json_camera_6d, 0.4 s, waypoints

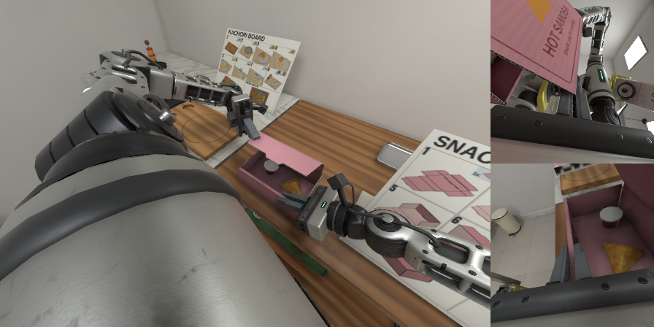R 102 92 432, -67 -13 73, 65 -58 50, 9. L 26 -68 426, 34 74 -59, -5 -61 -79, 2. Base. Head 56 49. Camera 1287, 0 -65 -76
{"right": {"position": [0.102, 0.092, 0.432], "rotation": [-0.358, -0.805, -0.474, 0.647, -0.580, 0.496], "gripper": 0.009}, "left": {"position": [0.026, -0.068, 0.426], "rotation": [0.941, -0.295, 0.168, -0.050, -0.609, -0.792], "gripper": 0.002}, "base": [0.000, 0.000, 0.000], "head": [0.977, 0.858]}

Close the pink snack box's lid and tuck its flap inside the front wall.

{"right": {"position": [0.102, 0.095, 0.433], "rotation": [-0.357, -0.808, -0.469, 0.648, -0.576, 0.499], "gripper": 0.007}, "left": {"position": [0.018, -0.044, 0.440], "rotation": [0.842, -0.487, -0.231, -0.368, -0.207, -0.907], "gripper": 0.000}, "base": [0.000, 0.000, 0.000], "head": [0.977, 0.858]}
